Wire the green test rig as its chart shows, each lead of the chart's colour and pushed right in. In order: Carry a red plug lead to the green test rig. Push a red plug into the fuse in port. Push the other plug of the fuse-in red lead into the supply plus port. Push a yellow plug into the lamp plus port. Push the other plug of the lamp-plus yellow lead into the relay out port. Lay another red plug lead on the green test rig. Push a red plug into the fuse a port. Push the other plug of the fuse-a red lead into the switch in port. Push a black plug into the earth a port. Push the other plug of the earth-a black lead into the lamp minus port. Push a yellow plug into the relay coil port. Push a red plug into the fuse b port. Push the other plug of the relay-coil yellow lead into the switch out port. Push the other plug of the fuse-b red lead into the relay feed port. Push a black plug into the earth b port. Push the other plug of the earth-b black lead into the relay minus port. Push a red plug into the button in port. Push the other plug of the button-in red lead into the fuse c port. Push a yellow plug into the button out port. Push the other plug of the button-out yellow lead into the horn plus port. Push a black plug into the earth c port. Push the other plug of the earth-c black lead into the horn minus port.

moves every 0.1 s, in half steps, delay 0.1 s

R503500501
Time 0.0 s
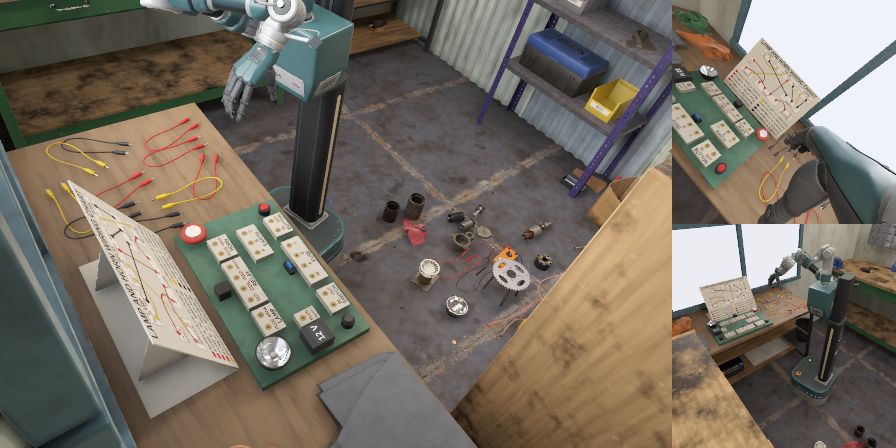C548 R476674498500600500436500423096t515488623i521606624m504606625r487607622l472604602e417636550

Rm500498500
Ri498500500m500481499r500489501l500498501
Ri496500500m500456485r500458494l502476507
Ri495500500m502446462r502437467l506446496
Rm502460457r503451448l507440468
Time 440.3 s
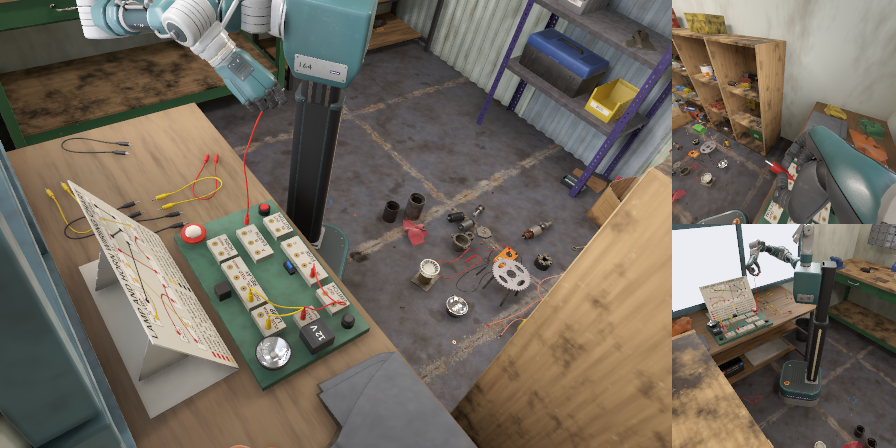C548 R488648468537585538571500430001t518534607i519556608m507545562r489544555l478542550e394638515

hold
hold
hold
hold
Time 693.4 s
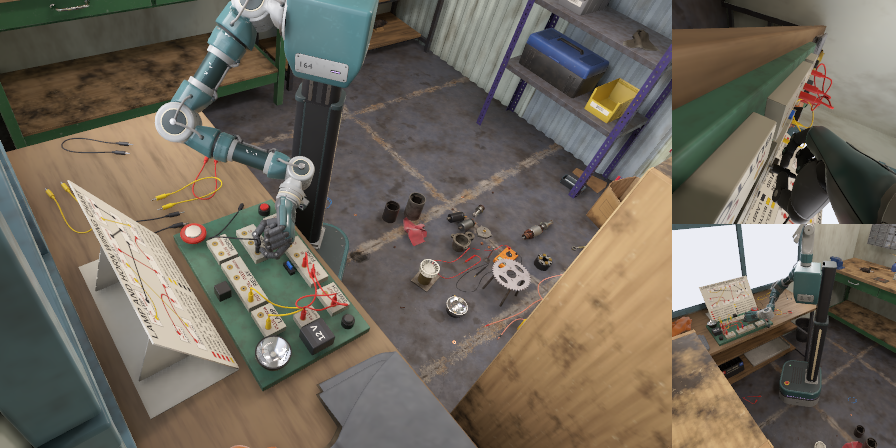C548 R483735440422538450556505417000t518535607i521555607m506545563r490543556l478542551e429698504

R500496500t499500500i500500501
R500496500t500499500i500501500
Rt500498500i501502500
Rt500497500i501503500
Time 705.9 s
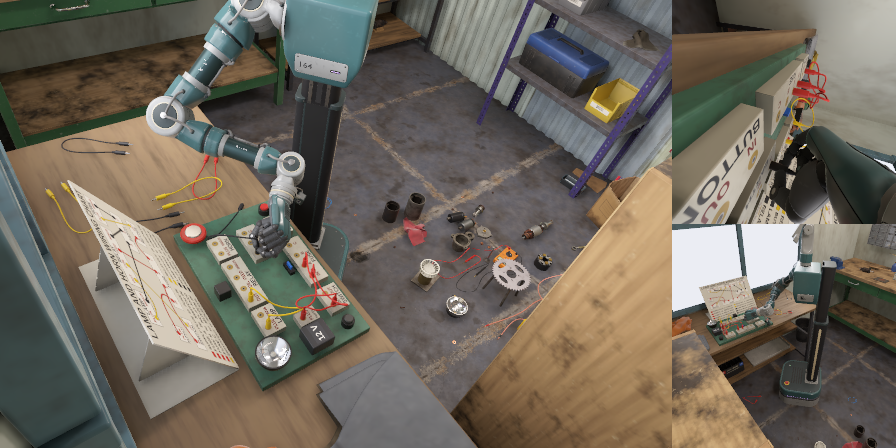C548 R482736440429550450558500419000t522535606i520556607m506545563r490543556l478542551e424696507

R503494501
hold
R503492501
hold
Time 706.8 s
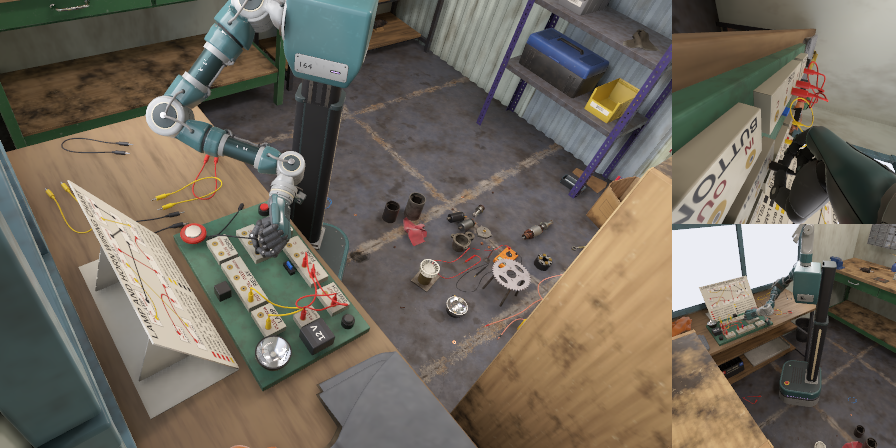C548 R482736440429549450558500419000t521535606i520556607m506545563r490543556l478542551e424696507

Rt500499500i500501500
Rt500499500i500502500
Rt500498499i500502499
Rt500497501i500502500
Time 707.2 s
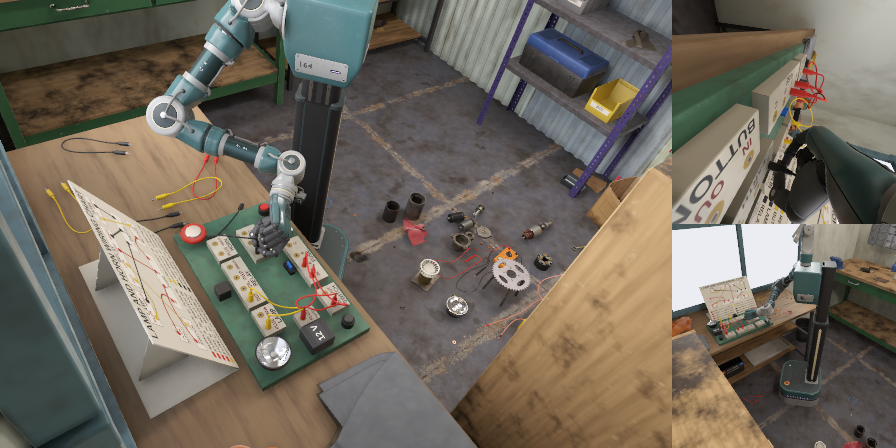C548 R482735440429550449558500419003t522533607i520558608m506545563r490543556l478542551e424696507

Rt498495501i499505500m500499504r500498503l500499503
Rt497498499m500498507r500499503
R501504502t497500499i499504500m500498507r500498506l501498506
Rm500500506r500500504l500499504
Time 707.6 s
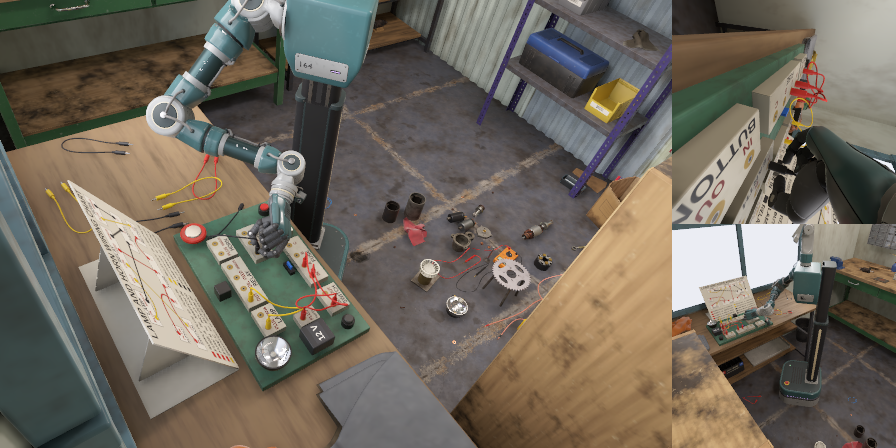C548 R482735440429550450558500419009t519529607i519563608m506543568r490542559l478541553e424696507

Rt499501500i499501500m500501504r500500502l500500503
R503500503i499500500m500501503r500500502l500500502
Rr500500502
Rr500500502
R506498504m500500501r500500502l501500501
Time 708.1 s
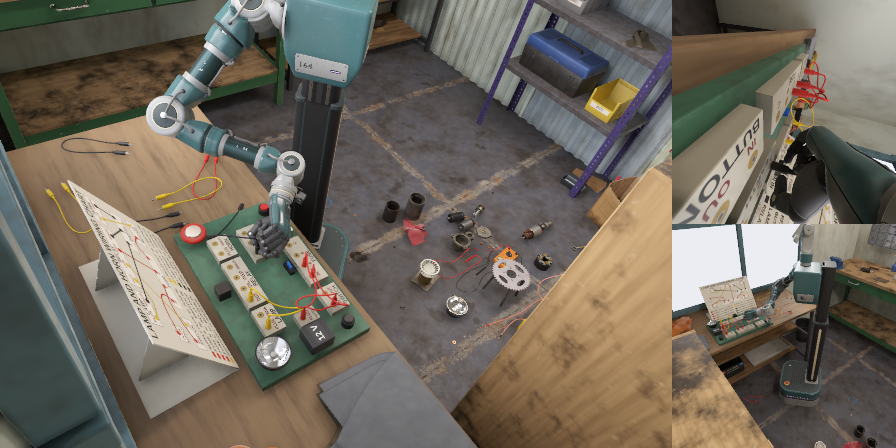C548 R482736440429550450558500419008t518530607i518564608m506543574r490541564l478540558e424696507

R513496508
R520488514501498497500r500499501
R524476521506496494500r500499501l500499501e498494494
R522460526511494488500
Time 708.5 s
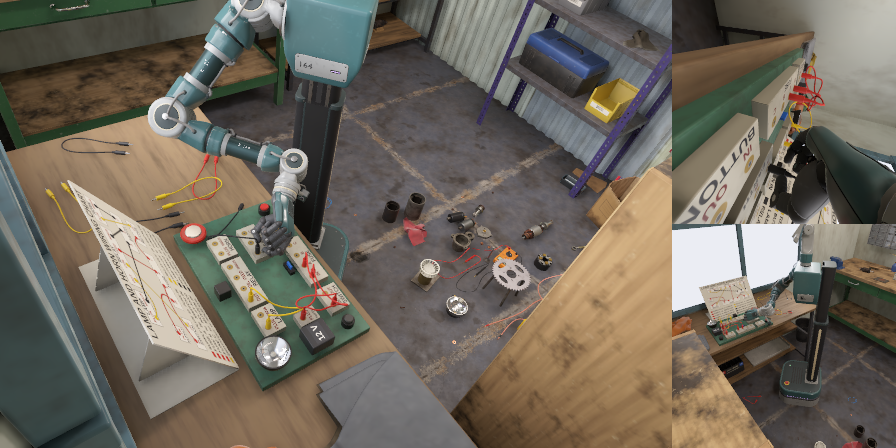C548 R485734443431552450559500419008t518530607i518564608m506543574r490540566l479539559e425696507

R519442525513490483500
R517432524516488480500
R513432521518488477500e466464495
R508446518520486478500
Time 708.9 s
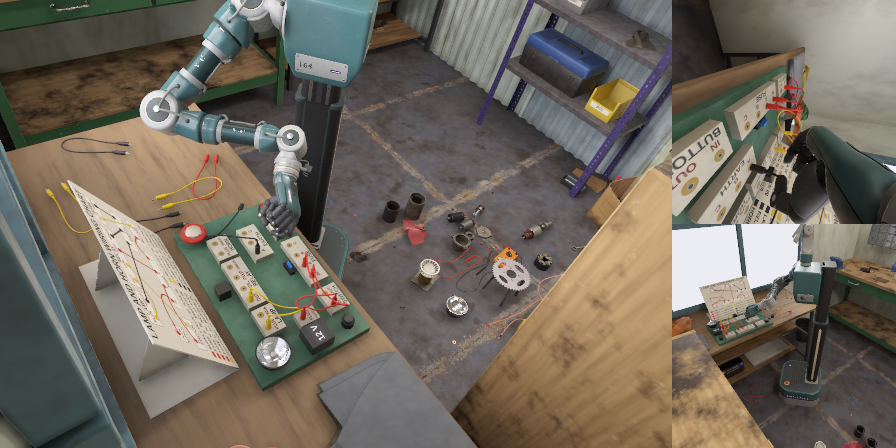C548 R489722448443566451565500424008t518530607i518564608m506543574r490540566l479539560e420691506

R505462513521484482500
R501476515522482484500
R498484518524482483500
R491486524525482485500
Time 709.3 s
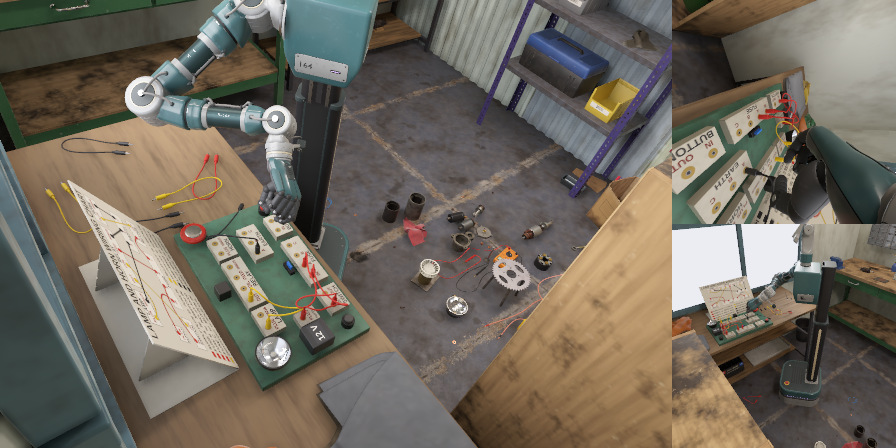C548 R490717450456578456573502432008t518530607i518564608m506543574r490540566l479539560e414685507

R488486527523482486500
R483486531522482484500
R477488533524482483500
R470490536525482485500
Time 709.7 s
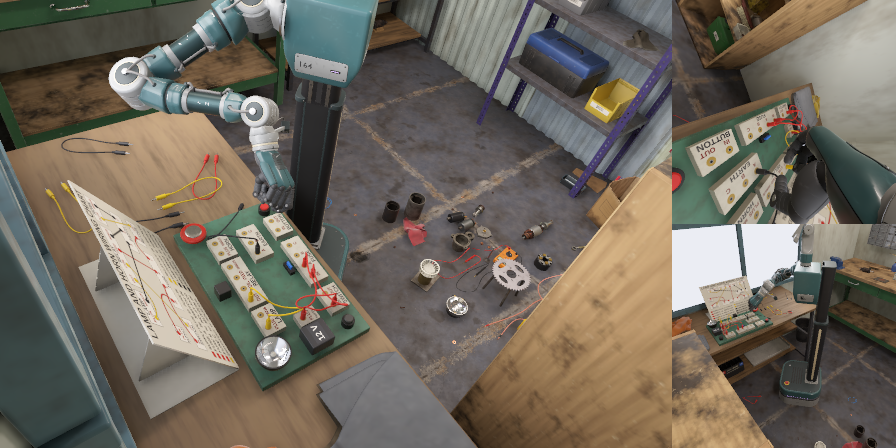C548 R487715456471589465582504443008t518530607i518564608m506543574r490540566l479539560e405678513

R465492535523482486500
R462494536522482484500
R456496538524482483500
R455496541525482485500
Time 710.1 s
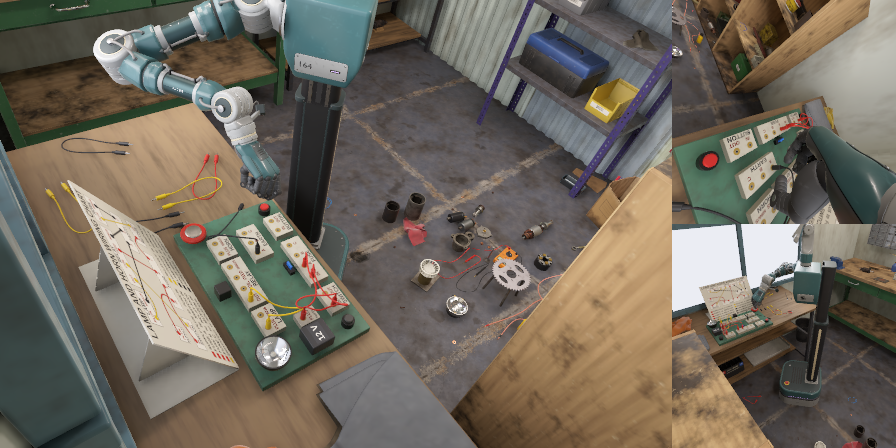C548 R480713464485596477589503454008t518530607i518564608m506543574r490540566l479539560e395668523

R455496541523484486500
R461496534519486487500
R470498525514490491500
R484500514509494495500
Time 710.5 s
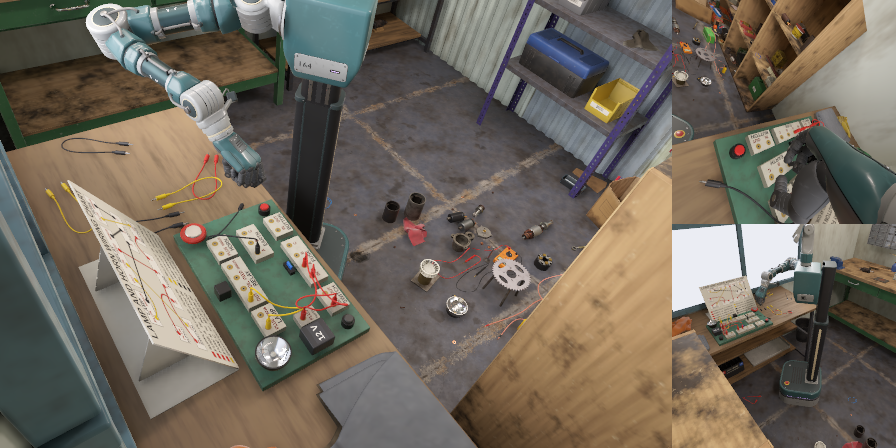C548 R471713472496599489594500465008t518530607i518564608m506543574r490540566l479539560e389659536

R494500508
hold
hold
hold
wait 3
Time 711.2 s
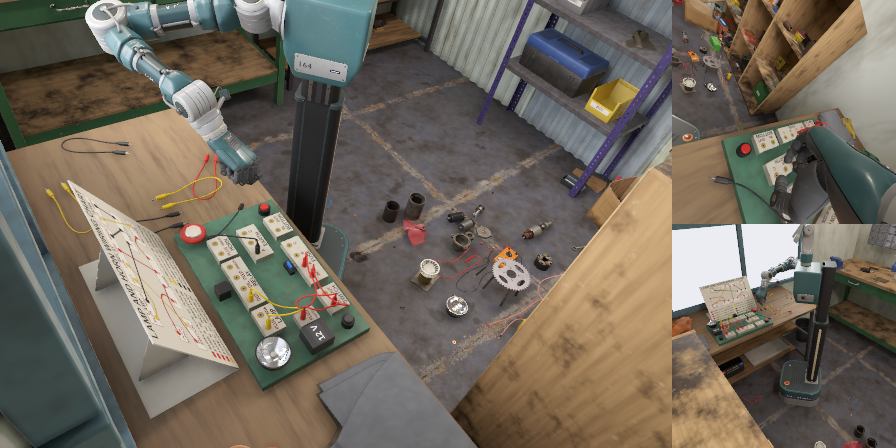C548 R469713473497600492594500466008t518530607i518564608m506543574r490540566l479539560e388658538

R504498501
hold
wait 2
R502502506500494500500t499499500i500501500
R502508512502488499500
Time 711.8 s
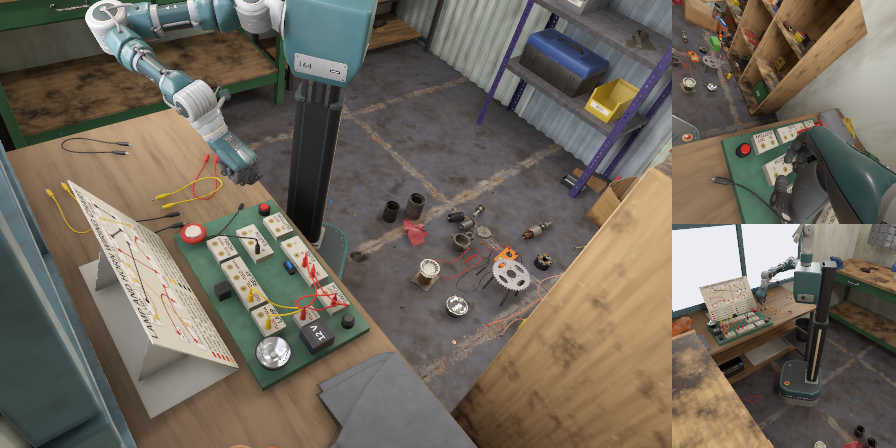C548 R469713473497600492594500467008t518530607i518564608m506543574r490540566l479539560e388658538

R503518520504480501500
R503524528506472500500t500499500
R504530530506466500500
R504536530506464500500
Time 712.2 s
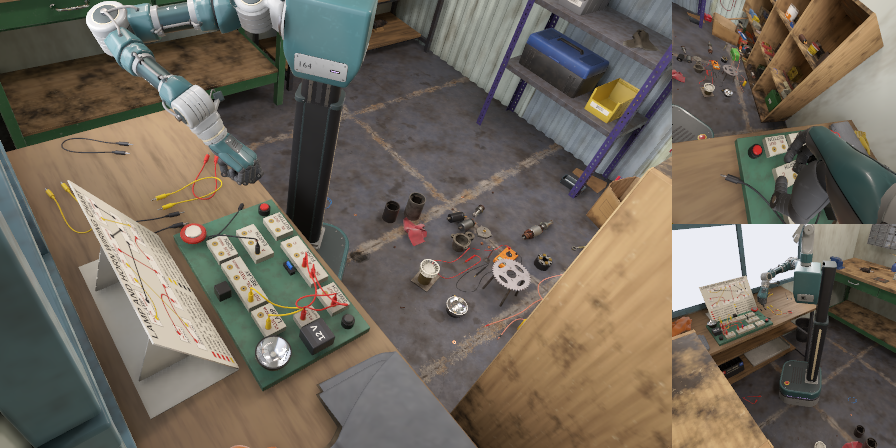C548 R470716478499600495598500482010t517529607i518565608m506543574r490540566l479539560e389659538

R505542526509462501500
R503546522509462501500
R501546516508462499500
R501548515506462500500e513520470
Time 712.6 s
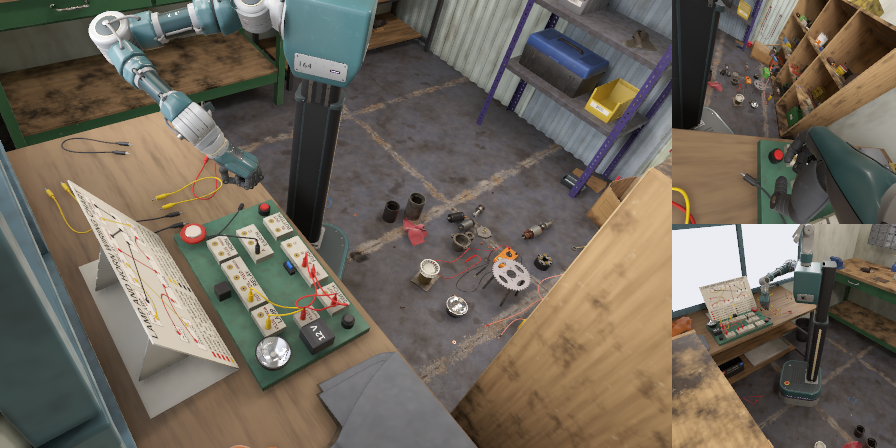C548 R470727483499600501599500512010t517529607i518565608m506543574r490540566l479539560e391664533

R501550508507466502500
R501552504507468502500
R504554501505472502500
R506552500503476501500
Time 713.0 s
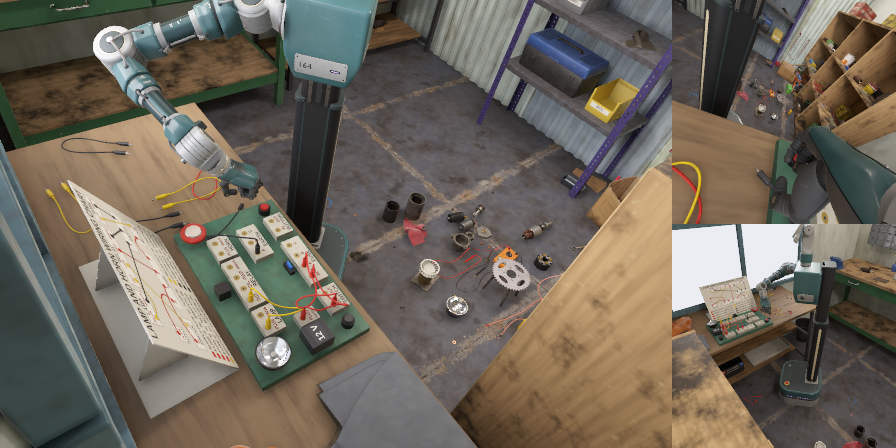C548 R470738484498600505594500535010t517529607i518565608m506543574r490540566l479539560e395670526

R504544501503484501500
R503532501503490501500
R503516501501494502500
R503504501
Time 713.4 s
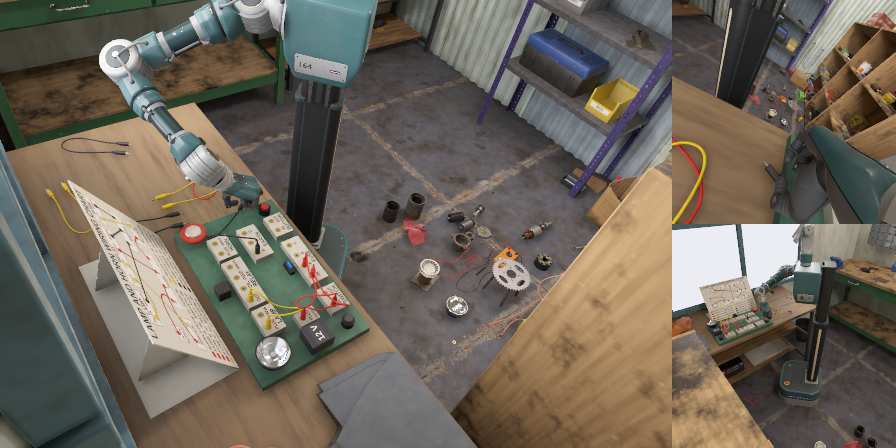C548 R470745484497600506590500543010t517529607i518565608m506543574r490540566l479539560e398674523

hold
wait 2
R500502500498502501500
R500504500497504499500
R498506501495506498500
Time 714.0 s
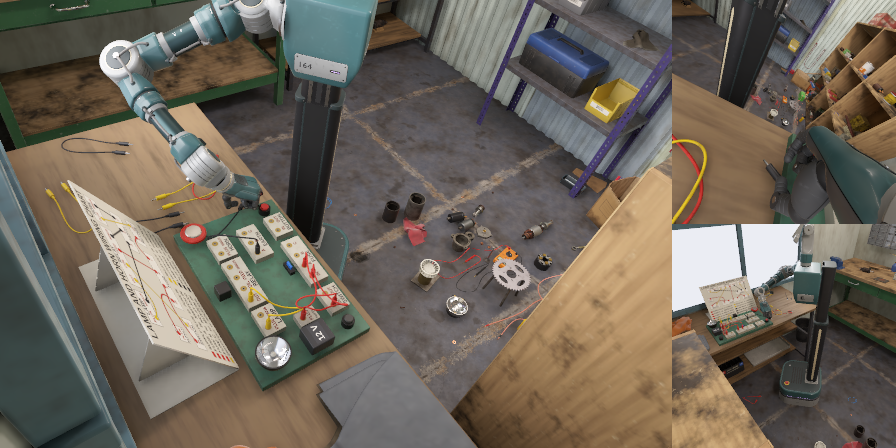C548 R470745484497600506590500543010t517529607i518565608m506543574r490540566l479539560e398674523

R496508501493506498500
R496510501493506498500
R498510501495508498500
R500508500495506498500
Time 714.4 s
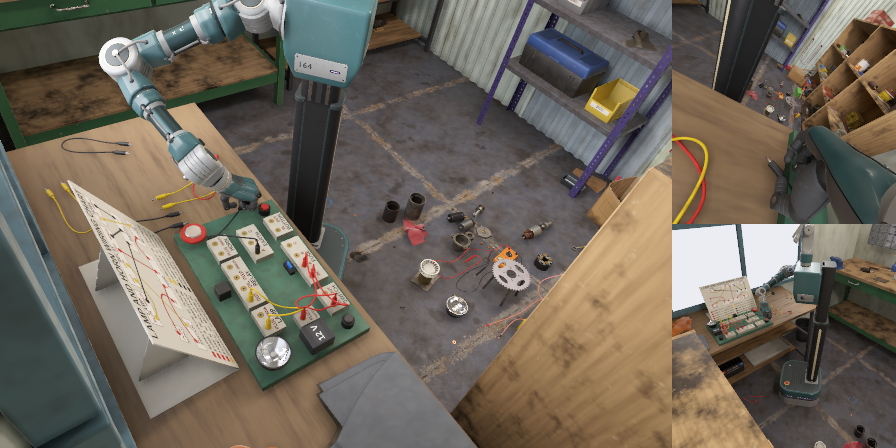C548 R469747484499600502592500539010t517529607i518565608m506543574r490540566l479539560e397673526

R500508500
R501508502
R503510501500502500500
R503498501500500500500
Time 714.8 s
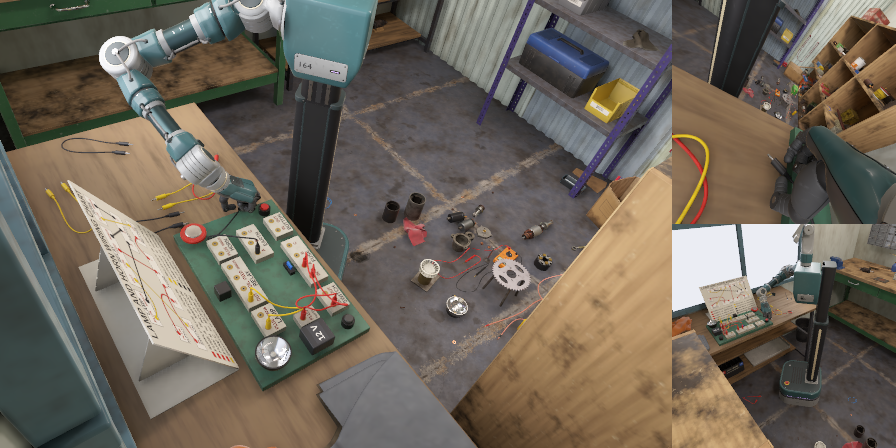C548 R468748483500600500593500537010t517529607i518565608m506543574r490540566l479539560e396674527

hold
R504494499i499501500
hold
hold
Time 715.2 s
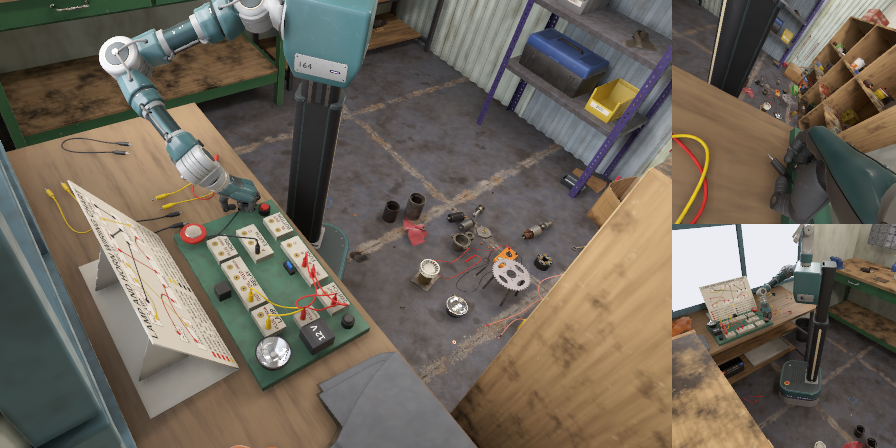C548 R469748483500600500593500537010t517529607i518565607m506543574r490540566l479539560e396674527

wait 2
R504500505
R504500507
R503500509501498502500
R503500508
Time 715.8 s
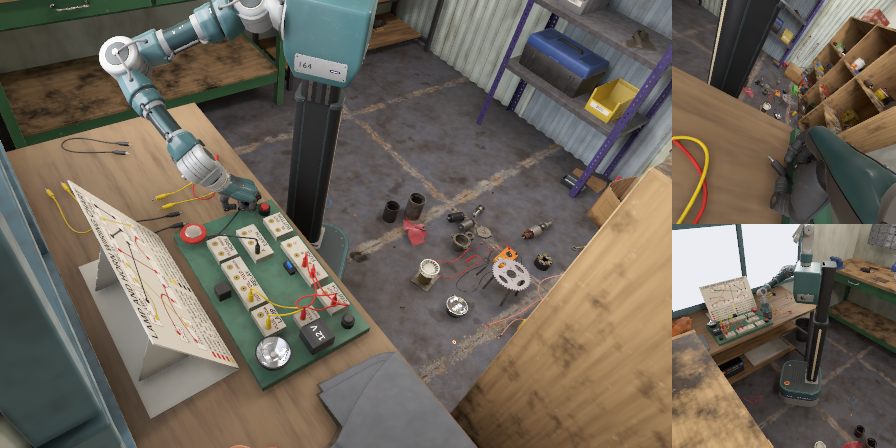C548 R469748484500600500593500537011t517529607i517565608m506543574r490540566l479539560e396674528

R503502503500498500500
hold
R503502501
R503502503
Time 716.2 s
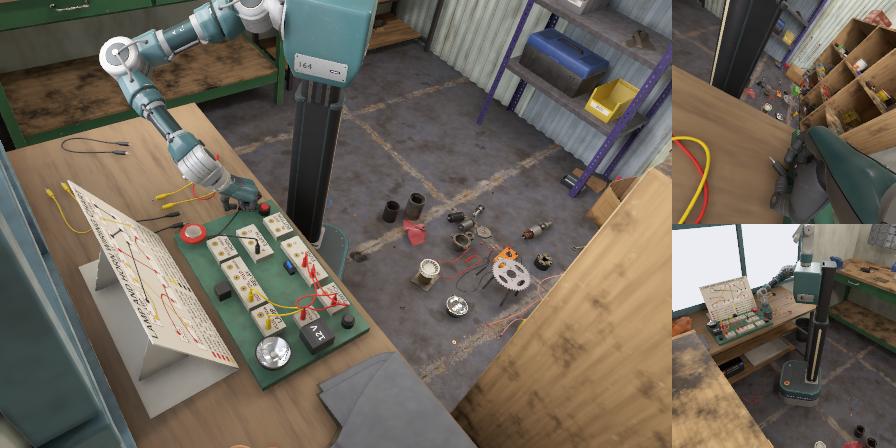C548 R469748484500600500592500539011t517529607i517566608m506543574r490540566l479539560e396674527

R501504504
R501506502
R502508499
R503508501
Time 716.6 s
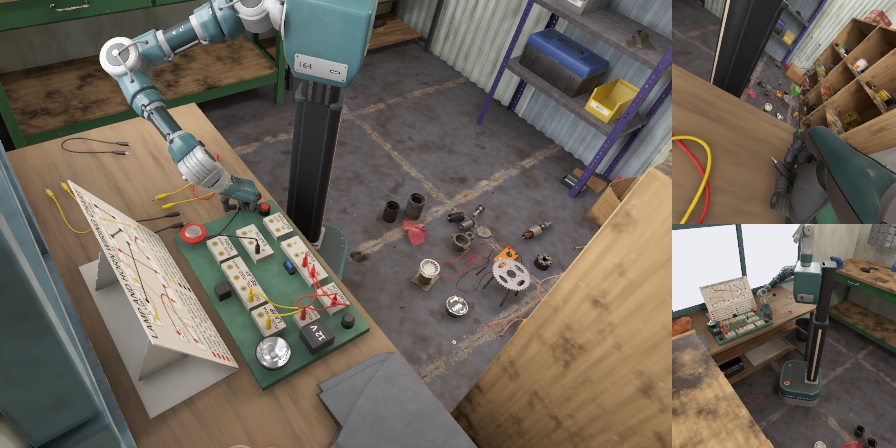C548 R469750485500600500592500539011t517529607i517566608m506543574r490540566l479539560e396674528

R503506501
R501506502
R503500501
hold
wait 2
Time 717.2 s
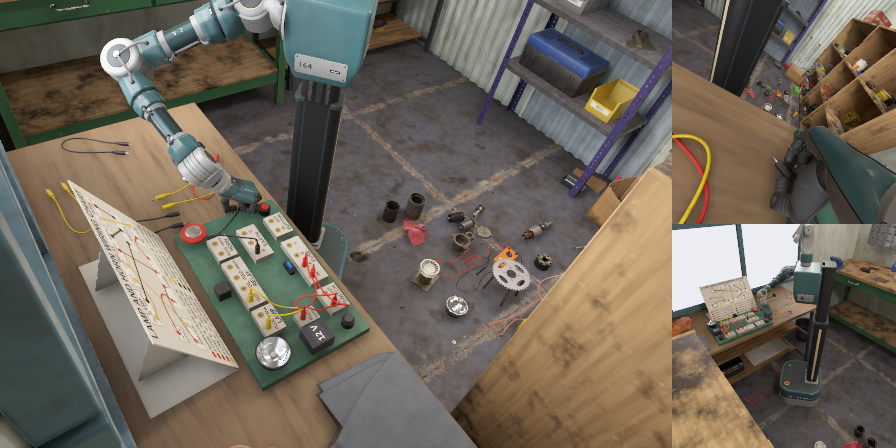C548 R469750485500600500592500539011t517529607i517566608m506543574r490540566l479539560e397675528

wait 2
R503500501501500497500
R503502501504500492500
R501504502505500490500
R501502502503500490500
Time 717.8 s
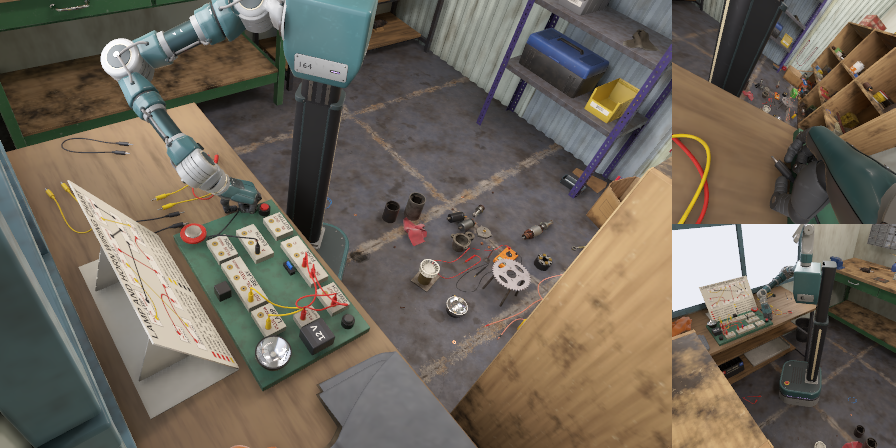C548 R469750485504600502592496539011t517529607i517566608m506543574r490540566l479539560e397675528

R501502502
hold
R503500501500500500500
hold
Rm499500500
hold
Rt500503500i500497500
Rt500505500i500495500
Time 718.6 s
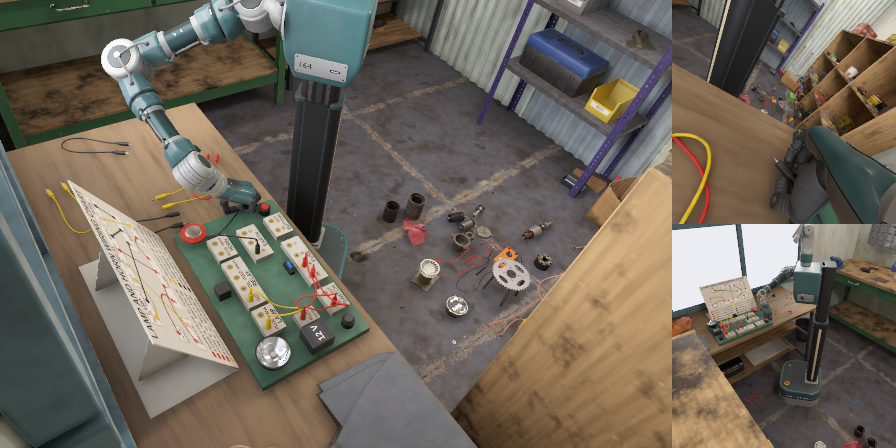C548 R469751485507600503592492538011t517529607i517566608m506543574r490540566l479539560e397676528

Ri501495500m501500500
Ri501495500
Ri501495500
Rt500498499i500499499
